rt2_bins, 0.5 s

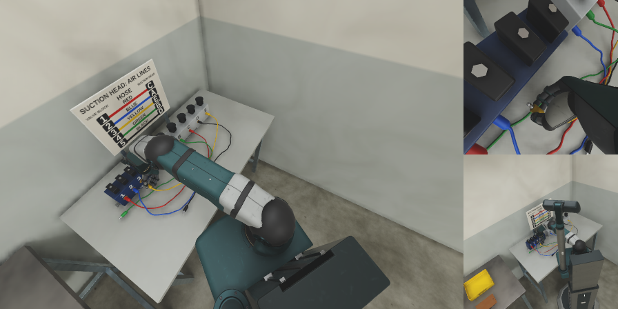R 563 351 55, -33 50 -80, 39 -70 -60, 11, tips 15 35 123, 24 60 124, 7 61 124. Base. Head -27 56. Camera 4 141 935, 50 -26 -83, -46 -89 0

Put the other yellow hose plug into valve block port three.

0 136 133 128 127 131 128 255 129 129 128 128 128 128 128 128 128 128 128 128 128 128
